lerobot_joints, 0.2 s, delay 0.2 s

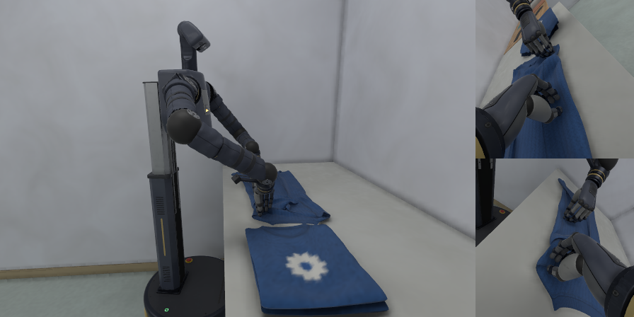R joints 43 67 -81 97 115 -47 -90, 374 -275 20, 0 5 -100, -6 100 5, 14, tips 15 33 125, 21 61 125, 4 61 126, -13 62 122, -28 64 109. L joints 35 26 -80 107 35 -49 8, 354 -60 20, 1 -5 -100, -32 94 -5, 14, tips 15 -33 124, 21 -61 126, 4 -62 125, -13 -62 122, -28 -64 109. Torso joints 802. Base. Camera 378 -1178 447, -9 97 -23, 100 9 -2
{"right_j1.pos": 43.1, "right_j2.pos": 67.3, "right_j3.pos": -81.0, "right_j4.pos": 96.8, "right_j5.pos": 115.0, "right_j6.pos": -46.8, "right_j7.pos": -89.6, "right_grip.pos": 14, "right_thumb_x.pos": 14.8, "right_thumb_y.pos": 32.6, "right_thumb_z.pos": 124.6, "right_index_x.pos": 20.9, "right_index_y.pos": 61.5, "right_index_z.pos": 125.2, "right_middle_x.pos": 4.0, "right_middle_y.pos": 61.0, "right_middle_z.pos": 125.5, "right_ring_x.pos": -12.6, "right_ring_y.pos": 62.1, "right_ring_z.pos": 122.0, "right_little_x.pos": -27.5, "right_little_y.pos": 64.1, "right_little_z.pos": 109.2, "left_j1.pos": 35.5, "left_j2.pos": 25.9, "left_j3.pos": -80.2, "left_j4.pos": 106.5, "left_j5.pos": 34.5, "left_j6.pos": -48.6, "left_j7.pos": 7.9, "left_grip.pos": 15, "left_thumb_x.pos": 14.9, "left_thumb_y.pos": -32.5, "left_thumb_z.pos": 124.4, "left_index_x.pos": 20.9, "left_index_y.pos": -61.4, "left_index_z.pos": 125.7, "left_middle_x.pos": 4.0, "left_middle_y.pos": -61.6, "left_middle_z.pos": 125.1, "left_ring_x.pos": -12.7, "left_ring_y.pos": -62.0, "left_ring_z.pos": 121.7, "left_little_x.pos": -27.5, "left_little_y.pos": -64.2, "left_little_z.pos": 109.0, "t1.pos": 802.2, "forward.pos": 0.0, "left.pos": 0.0, "turn_left.pos": 0.0}

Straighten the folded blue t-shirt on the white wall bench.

{"right_j1.pos": 42.8, "right_j2.pos": 67.0, "right_j3.pos": -80.9, "right_j4.pos": 96.0, "right_j5.pos": 115.2, "right_j6.pos": -46.9, "right_j7.pos": -90.3, "right_grip.pos": 14, "right_thumb_x.pos": 14.6, "right_thumb_y.pos": 32.4, "right_thumb_z.pos": 124.7, "right_index_x.pos": 20.9, "right_index_y.pos": 61.5, "right_index_z.pos": 125.3, "right_middle_x.pos": 3.9, "right_middle_y.pos": 61.6, "right_middle_z.pos": 126.0, "right_ring_x.pos": -12.6, "right_ring_y.pos": 62.9, "right_ring_z.pos": 122.0, "right_little_x.pos": -27.5, "right_little_y.pos": 63.4, "right_little_z.pos": 109.2, "left_j1.pos": 35.2, "left_j2.pos": 25.8, "left_j3.pos": -80.3, "left_j4.pos": 105.8, "left_j5.pos": 34.3, "left_j6.pos": -47.9, "left_j7.pos": 7.7, "left_grip.pos": 15, "left_thumb_x.pos": 14.9, "left_thumb_y.pos": -31.9, "left_thumb_z.pos": 124.9, "left_index_x.pos": 20.8, "left_index_y.pos": -61.6, "left_index_z.pos": 125.8, "left_middle_x.pos": 3.8, "left_middle_y.pos": -61.9, "left_middle_z.pos": 125.6, "left_ring_x.pos": -12.7, "left_ring_y.pos": -61.9, "left_ring_z.pos": 121.8, "left_little_x.pos": -27.5, "left_little_y.pos": -64.2, "left_little_z.pos": 109.0, "t1.pos": 802.0, "forward.pos": 0.0, "left.pos": 0.0, "turn_left.pos": 0.0}
